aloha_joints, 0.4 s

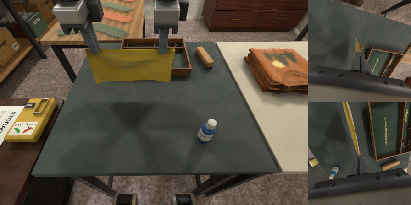R joints 103 16 -87 85 97 -96 -20, 469 -22 177, 9 0 -100, 100 0 9, 3. L joints 97 38 -80 97 93 -101 -31, 470 158 176, 9 0 -100, 100 1 9, 3. Torso joints 304. Base. Head 0 52. Camera 116 0 391, 62 0 -78, 0 -100 0
[1.694, 0.662, -1.390, 1.687, 1.619, -1.768, -0.534, 0.02, 1.791, 0.275, -1.516, 1.480, 1.686, -1.670, -0.356, 0.02, 0.304, 0.000, 0.000, 0.000, 0.002, 0.900]

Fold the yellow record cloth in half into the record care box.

[1.695, 0.558, -1.402, 1.544, 1.520, -1.709, -0.589, 0.00, 1.800, 0.306, -1.547, 1.405, 1.611, -1.613, -0.471, 0.00, 0.306, 0.000, 0.000, 0.000, 0.002, 0.900]
